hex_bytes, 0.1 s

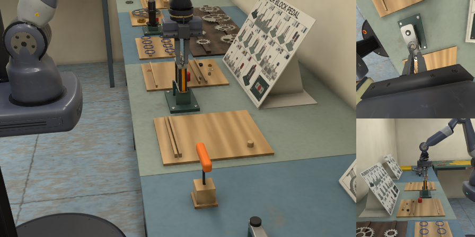R 4 453 1208, 0 100 0, 99 0 15, 11. Base. Camera 1456, -1 47 88, 100 2 0

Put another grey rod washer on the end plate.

8027FB810800800800E99800800800
